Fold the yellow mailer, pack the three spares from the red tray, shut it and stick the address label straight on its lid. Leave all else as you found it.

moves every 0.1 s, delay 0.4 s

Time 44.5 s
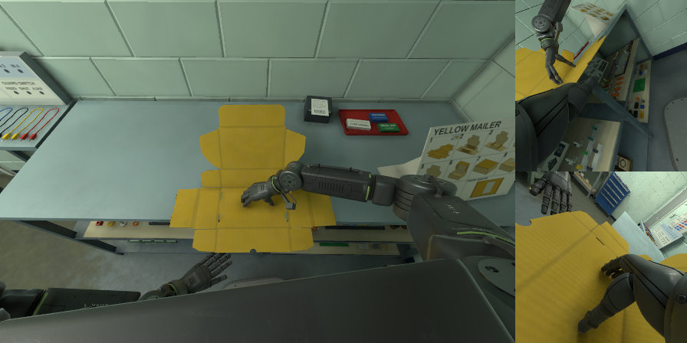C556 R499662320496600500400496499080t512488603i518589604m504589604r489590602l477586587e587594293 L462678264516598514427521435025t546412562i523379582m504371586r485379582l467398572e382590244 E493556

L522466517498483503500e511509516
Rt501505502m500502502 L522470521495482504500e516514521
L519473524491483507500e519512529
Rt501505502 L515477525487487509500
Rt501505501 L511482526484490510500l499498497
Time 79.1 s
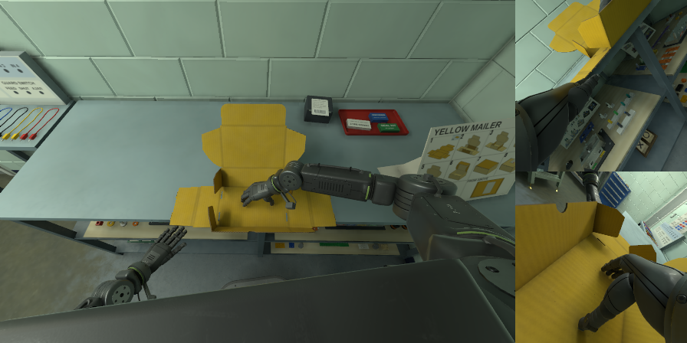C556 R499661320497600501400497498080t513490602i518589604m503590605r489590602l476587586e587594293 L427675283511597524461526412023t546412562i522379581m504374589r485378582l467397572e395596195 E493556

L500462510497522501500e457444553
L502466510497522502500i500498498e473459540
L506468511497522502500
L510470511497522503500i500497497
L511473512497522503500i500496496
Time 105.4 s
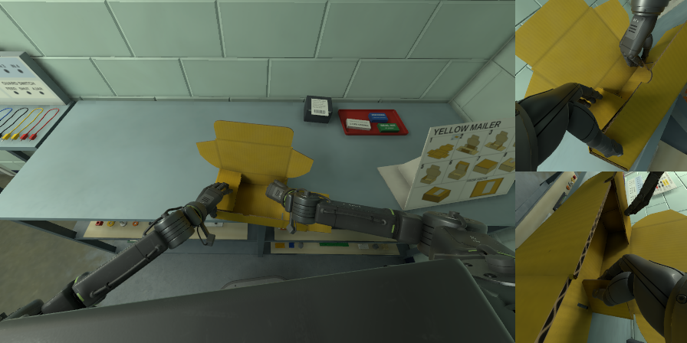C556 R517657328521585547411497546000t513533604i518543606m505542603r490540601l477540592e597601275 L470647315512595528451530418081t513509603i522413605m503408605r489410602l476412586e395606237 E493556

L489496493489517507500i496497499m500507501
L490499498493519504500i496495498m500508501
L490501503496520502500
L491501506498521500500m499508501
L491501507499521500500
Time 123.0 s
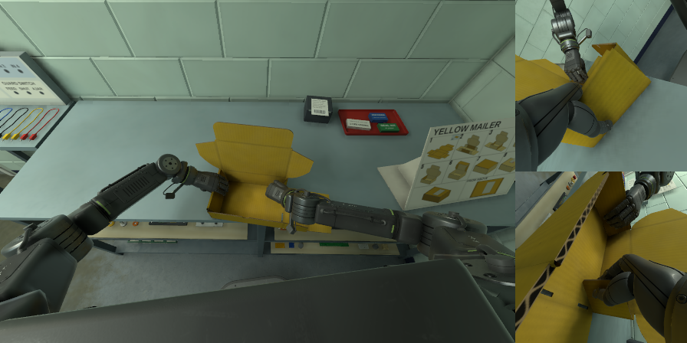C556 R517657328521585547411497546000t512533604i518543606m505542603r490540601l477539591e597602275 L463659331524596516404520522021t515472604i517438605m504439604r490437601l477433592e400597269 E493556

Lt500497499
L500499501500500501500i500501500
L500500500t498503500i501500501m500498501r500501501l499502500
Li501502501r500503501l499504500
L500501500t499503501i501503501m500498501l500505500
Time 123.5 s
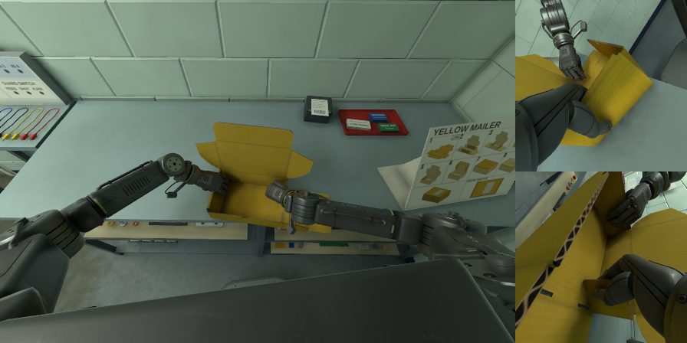C556 R517657328521585547411497546000t512533604i518543606m505542603r490540601l477539591e597602275 L463657331511598519402507519020t514472604i517439604m504441604r490442601l478439592e398593271 E493556

Lt500503501i500504500m500499501r500499500l500505500
Lt501489497i500506499m500503500r500502499l500499500
Lt503475490i499512496m500507498r500504499l500498500
Lt504467482i499518494m500510497
R501511499 Lt504471484r500504499
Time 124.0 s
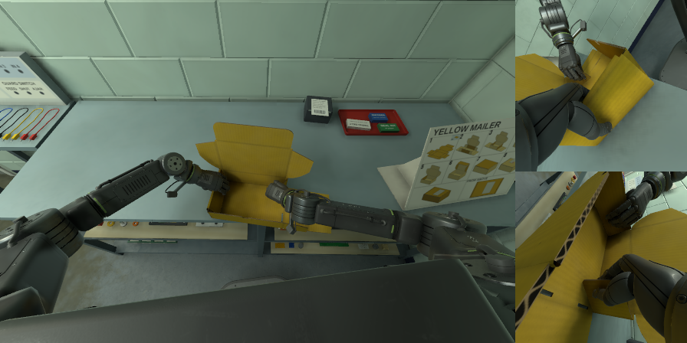C556 R517657328521585547411497546000t512533604i518543606m505542603r490540601l477539591e597602275 L463657331511598519402507520023t512475604i518441606m503440605r490444602l477444592e398593271 E493556

Lt504473485i500513495m500506498r500503499l500503500
Li500514495
Lt504473485m500505499l500504500
hold
hold
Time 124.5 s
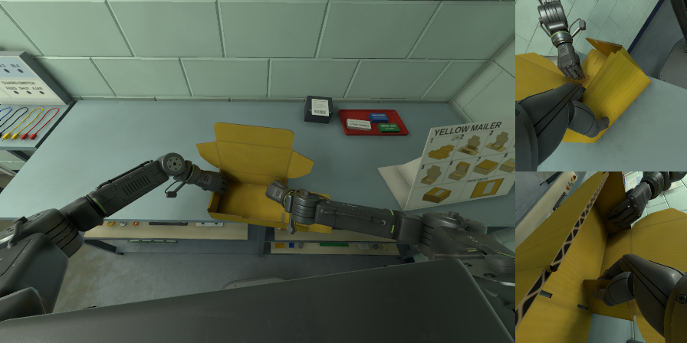C556 R517657328522585547411497546000t512533604i518543606m505542603r490540601l477539591e598602274 L462657331511598519402507519004t513465601i517449604m503448603r490448601l477443592e399593270 E493556

Lr500502500
L503500500t503475486i500512495
L503501500499501497500t502480491i500509497m500503499r500501500
L502504500499501494500t502484493i500507498m500502499
L501507500499501492500t501487494i499505498m500501499
L501510500499501493500t501488496i499504499
L502513500t501490497m501500500
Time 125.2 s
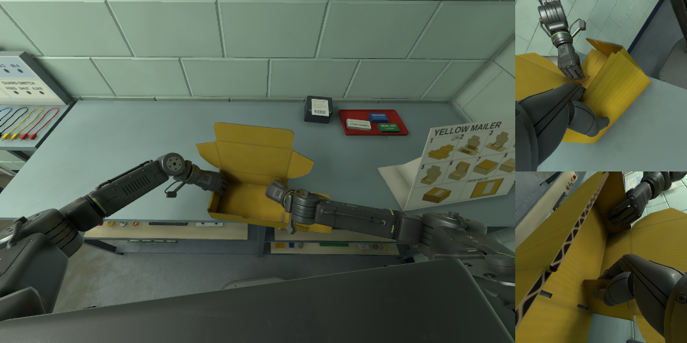C556 R517657328521585547411497546000t512533604i518543606m505542603r490540601l477539591e597602275 L462657331511598519402507519004t513465602i518449604m503449604r489449601l477447592e399593270 E493556

L502515500499501498500t501492497i500504499
L503515500t502492497i500503499r501500500l500501500
L502515500499501499500t502491497m500500501
hold
Lt502491497
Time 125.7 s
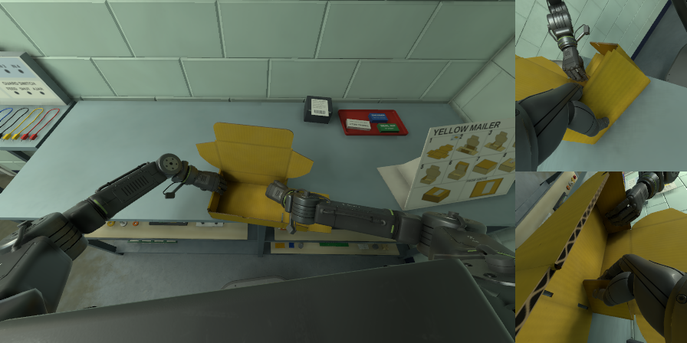C556 R517657328521585547411497546000t512533604i518543606m505542603r490540601l477539591e597602275 L462659331519596518403516520006t512466603i517449604m504448603r489448601l477447592e400596270 E493556

Lm500499500
hold
Li500501500
hold
hold
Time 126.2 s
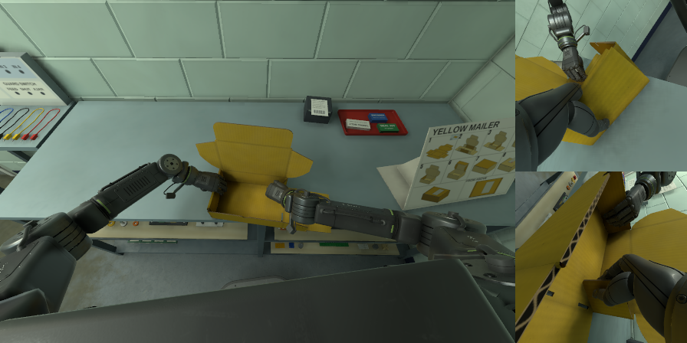C556 R517657328521585548411497546000t512533604i518543606m505542603r490540601l477539591e597602276 L462659332520596517404517521007t512467603i517449604m504447604r490448601l477448592e400596271 E493556

Lt502491497i500502499
L501514501t503482493i500507498m500503499r500501500
L501515501t505472485i500513495m500506498r500502499
Lt506470483i500514494m500506497r500503499
Lt506469482i499514494m500506498l500502499
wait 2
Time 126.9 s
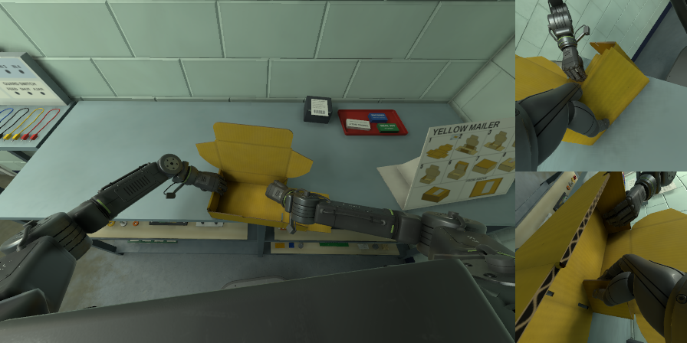C556 R517657328521585548411497546000t512533604i518543606m505542603r490540601l477539591e597602276 L462659332520597517404517521005t512467603i518450604m504449604r490449601l477448592e400596271 E493556

hold
R500512500
hold
hold
Lt505474486i500511495m500504498r500501500
Lt504477489i500509497m500502499l500501500
Lt504480491i500508497
Lt504482492i501507498m500501499
Lt503483493i501506498
Lt503484493i500506498
Lt503484494i499505498m500501500
Lt503485494
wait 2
Lt503488496i500503499m500499500r499500500
Lt502490497i500502499
Lt502492498i500501500
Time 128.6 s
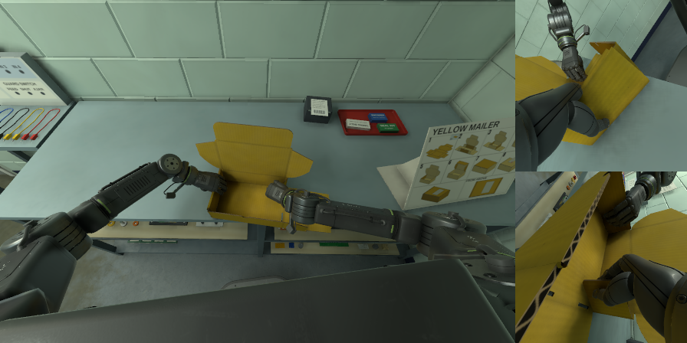C556 R517657328521585548411497546000t512533604i518543606m505542603r490540601l477539592e597602276 L462659332520597516404517521007t511468603i517449604m504448604r489449601l476449591e400596271 E493556

Lt502493498m500499501
Li501501500r500499501
Lt502494498i501500500
hold
Lr501501500
Lt502494499
Lm500499500
Lt502495499
Lt502491497i500502499m500500499r500501500
L501515501t503480491i499508497m500504498r500503499
L501516501501500500500t505469483i499514494m500507497r500504498
L501516501502500502500t506468481i499515494m500507497r500505498l501502500
L502517501502499505500t506468481r500504499
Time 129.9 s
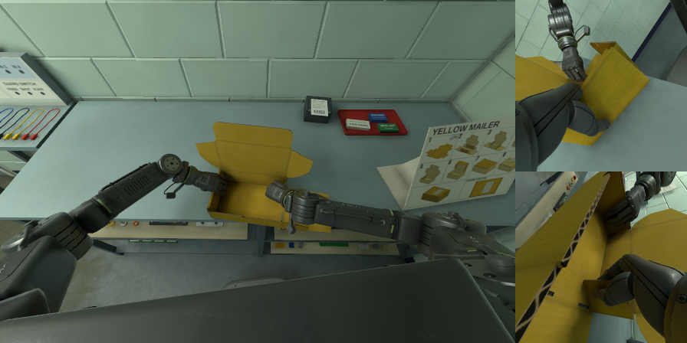C556 R517657328521585548411497546000t512533604i518543606m505542603r490540601l477539592e597602276 L462660332521597516404517521009t512469604i518449604m504447605r490449602l476449591e400596271 E493556

L502517501502499507500r500503499
L503518500503498508500r500504499
hold
L503518500502499505500
hold
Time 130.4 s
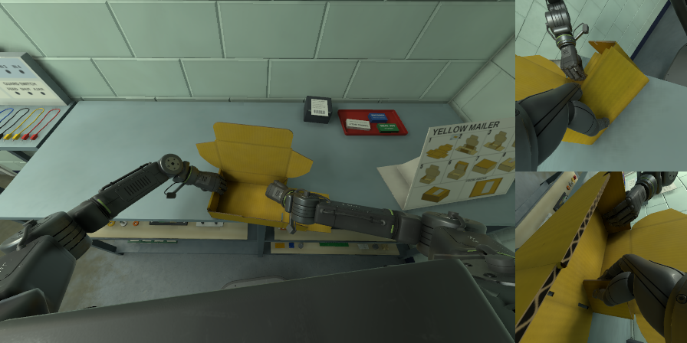C556 R517657328521585548411497546000t512533604i518543606m505542603r490540601l477539592e597602276 L462660332517597517403513520004t512466603i517450604m503449603r489450602l477449592e400596272 E493556

hold
Lt505473484i500514494m501506498
Lt503480490i500510496m500504499r501504499
Lt503485493i500507497m500502499l500502500
Lt502488495i500506498m500501500r501503499l500501500
Lt502490496i500504499r500503499
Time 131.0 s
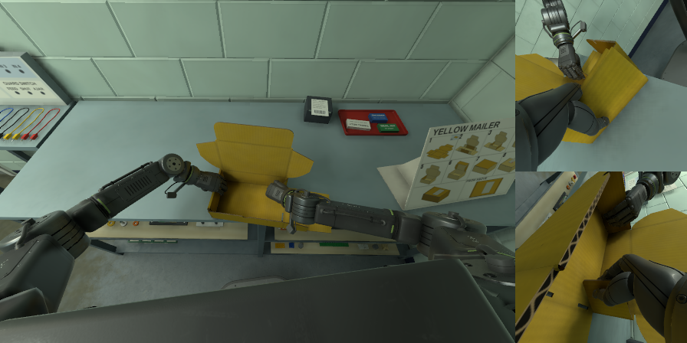C556 R517657328522585548411497546000t512533604i518543606m505542603r490540601l477539591e597602276 L462660332515597518403511520005t512466603i517448604m503448604r490449602l477448592e400595272 E493556

Lt502492497m500501500
Lt501493497i500503499m500501500r500502499
Lt501494498m500500501
Lt501495498i500502499
Lt501495499i500502500r500502499
Lr500501500
Lt501496499i500502500
L503518500501499503500t500499500i500501500r500501500l500501500
L502518501501500501500r500501500
L502518501501500500500t500500499i500500499m500499500r500499500l500499500
L501517501501500499500t500501499i500498499m500498500l500498500
Lt500501499i500497500m500497500r500497500l500497500
Lt500505500i500494500m500494500r500494500l501496500
Lt501516501i500489501m500490500r500491500l500490500
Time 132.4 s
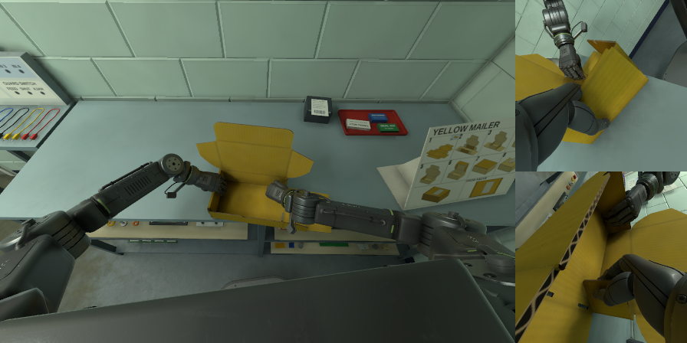C556 R517657328521585548411497546000t512533604i518543606m505542603r490540601l477539591e597602276 L462660332517597517403513520008t512468604i518448605m503447605r489448603l477448592e400596271 E493556

Lt501516501m500492500r500491500l501490500
Lt501511501i500495501m500496500l500492499
Lt500504500i500500501
Li500501500
hold
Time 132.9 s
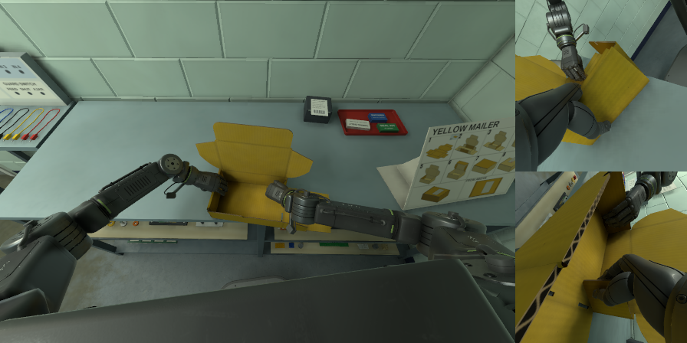C556 R517657328521585548411497546000t512533604i518543606m505542603r490540601l477539592e597602276 L462660332519597517403515520027t512478604i518438605m503439605r489440603l477440592e400596271 E493556

L501518501501500500500
L501519500
L501519500501500499500
L501520501502501499500
hold
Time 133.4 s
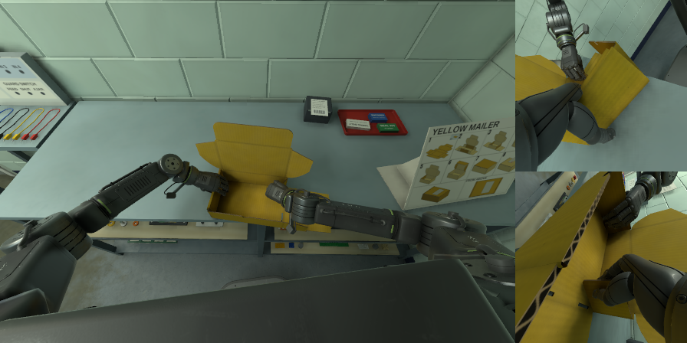C556 R517657328521585548411497546000t512533604i518543606m505542603r490540601l477539592e597602276 L462660332519597516403516520036t513485604i518437605m503437605r489436603l477434591e400596271 E493556

hold
R500512501
hold
hold
L499519501t500495500i500505500m500505500r500506500l500506500
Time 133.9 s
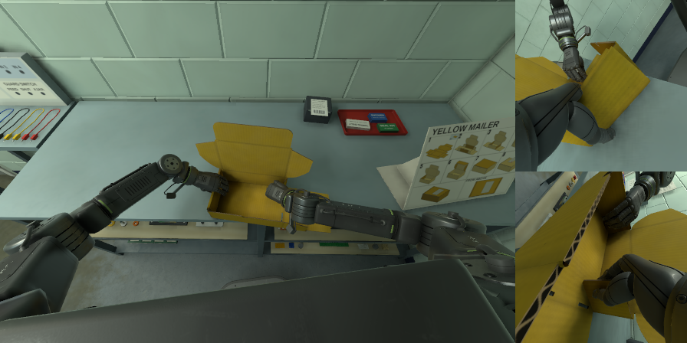C556 R517657329521585548411497546000t512533604i518543606m505542603r490540601l477539592e596602276 L462660332522596516404518521036t513485604i518437605m503437605r489436603l477434591e401597271 E493556

L498518501
Li500505500m500505500r500506500l500506500
Lt500496500i500505500m500505500r500506500l500505500
Li500505500m500505500r500506500l500505500
Lt500496500i500505500m500505500r500506499l500505500
Lt500496500i500505500m500505500r500506499l500504500
Lt500496500i500505500m500505500r500506500l500504500
Lt500496500i500505500m500505500r500505500l500504500
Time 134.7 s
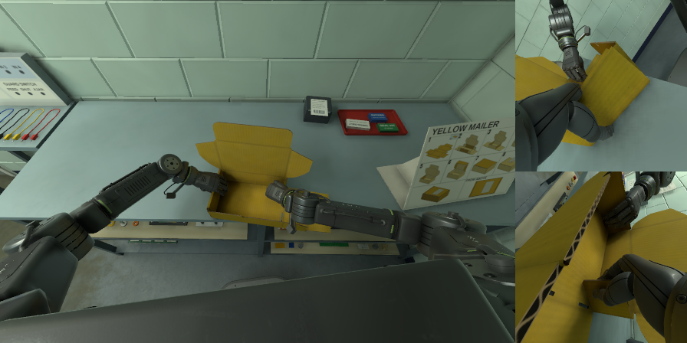C556 R516657328521585548411497545000t512533604i518543606m505542603r490541601l477540592e596602276 L462660332521596516404518521023t513479604i518444605m503444605r489445603l477442591e400597271 E493556

R500513501 Lt500496500i500505500m500505500r500499500l500504500
Lt500496500i500500499m500506500l500504500
Lt500496500i500499499m500500499l500499500
Lt500495500m500499499l500498500
R500512501t503521491i499487495m499495498r500498499 Lt500495498i500504499m500504498r500501500l499500500
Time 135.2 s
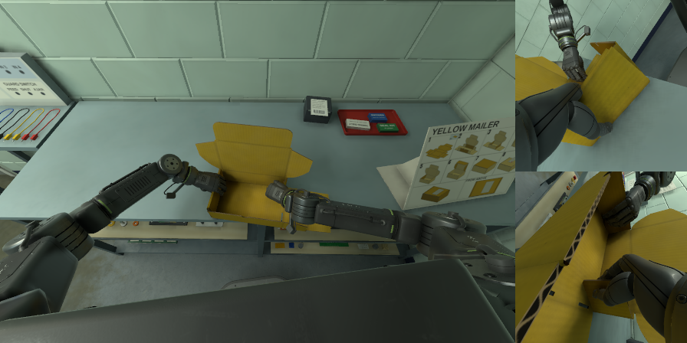C556 R516657328521585548411497545000t512533604i518543606m505542603r490541601l477540592e596602276 L462660332521596516404518521011t513474604i518451606m503451606r489452603l477449591e400597271 E493556

R500511501t500502500i500499500m500499500r500499500l500499500 Lt502481492i499512496m500509497r501503499l500501500
R500509501t500499500i499501500m500501500r500501500l500501500 Lt504470484i499518493m501513495r501505498
R499506502t501500499i497503500m501503500r500502500l500502500 Lt505466480i499519491m501513494r501505498l501502500
R498497500t502504499i499500500m500499500r500499500l501500500
R496487495t501503499i500501500m501500500r500501500l500501500
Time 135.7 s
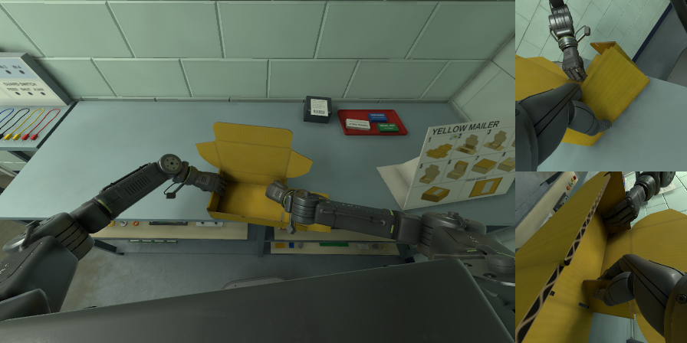C556 R516657328521585548411497546000t511532604i521543606m505542603r490540601l477539592e596602276 L462660332521596516404518521007t513470604i518451605m503452606r489450602l477449592e400597271 E493556

R492475487t502498499i500508500m501505500r500506500l500505500
R487464478499500500500t502492499i499517498m500512500r500512500l499515500 Ll500502499
R482463470496500503500t501498500i499511500m499506501r500507500l500510500
R478471465491501507500t500495500i500508499m498508501r500509501l500509500
R475483463486501511500t500496500i500503500m498507501r500507500l501508500
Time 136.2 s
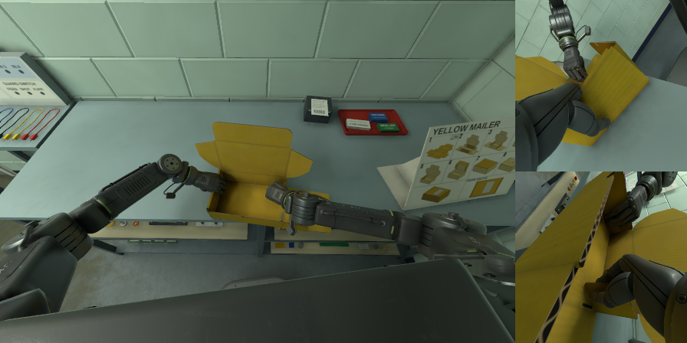C556 R516655325521586547411497545002t511529604i518544606m506544604r490543601l477542592e597601275 L462660331521596516404518521003t513468604i517452605m502453606r490452602l477450592e400597271 E493556

R473493463483502513500t500490500i500507500m499512501r500512500l500511500
R473499463482502514500t500495500i500503500m499506500r500505500l500506500
R473501464482502514500t500492500i500506500m500508500r500508500l500508500e493510494
R474501464482501514500t500496500i500503500m500504500r500504500l500505500
R474501463481501514500t503490500i500508500m500508500r500509500l501509500
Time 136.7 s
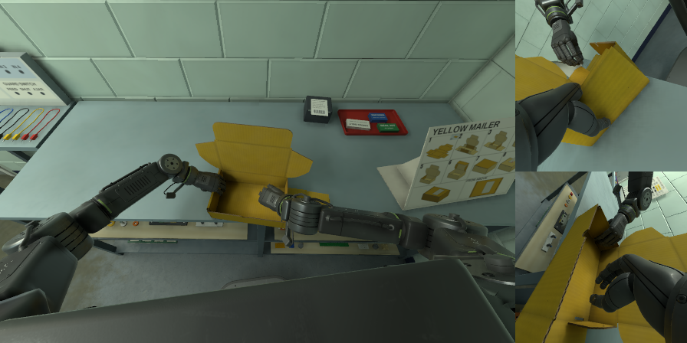C556 R508644311514592537412494547022t513522604i518557605m504557605r490556602l477557592e596603274 L462660331521597516404517521003t513468604i517452605m502453606r490452602l477451591e400597271 E493556

R475502464482501514500t507493501i500504500m500504500r500503500l500504500
R478503468484502512500t511486502i500508500m500508500r500507500l500507500 Lt505468481r500505498l501503500
R482503474488501509500t513478501i502512500m500511500r500511500l500509498 Ll500503500
R488504485493501505500t515470500i501513500m500511500r500512500l500510497
Rt518470498i500508500
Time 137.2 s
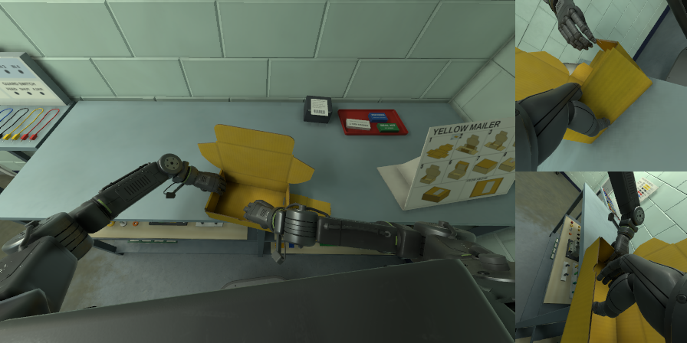C556 R496643295494599512415489551039t502516602i517567605m504568605r490568602l477570592e593607270 L462659331522596515404518524004t512468604i517453605m502452606r490450602l477447592e400597271 E493556

Rt520478496i500502500
Rt521483496
Rt521488496 L497515503497497498500
Rt508500500m500499500
Rt504511503i499495501m500497501
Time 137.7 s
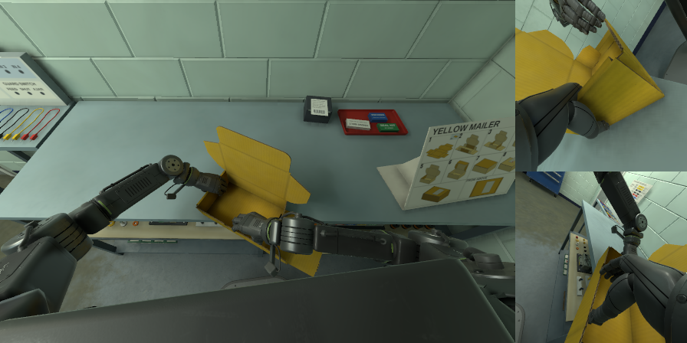C556 R491643287484599500416487553072t506496603i518581605m503581605r490580602l476581590e591609268 L462660331520596519404515524004t508472604i517458603m502453605r489449602l476444592e400597270 E493556

Rt503509502i500497501m500498500
Rt526521502i501506498m500506500r500503500
Rt548541492i502523490m500517499r499510498l498504498
Rt551561475i503533481m500537490r497525492l496509495
Rt529570460i504530479m500540482r496530487l492519486 Li500510495r501505498l500504499
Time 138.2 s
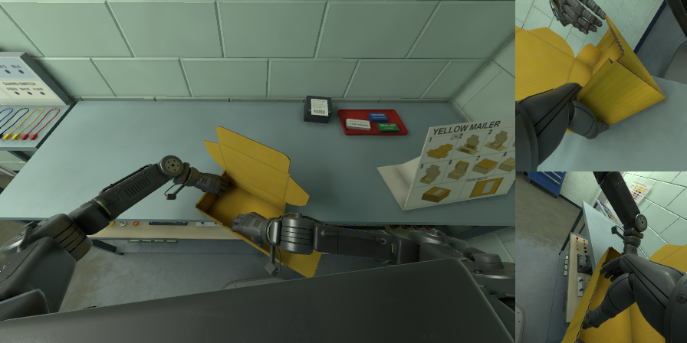C556 R491643286484599500416487553072t509495604i518582605m504579606r490581602l476581589e591609268 L462660331519596519404515523004t508472604i516458602m502454605r489449602l476444592e400597270 E493556

Rt507560461m500529483r497524487l492518485 Lt511462480l499504499
Rt495542467m500512490r498513491l495511489 Lr500505498l499503500
R496497497t492526475m500504495r499508492
Rt491517482r500506494l499502497 L504514501r500506498l498503500
R495502497t494508492
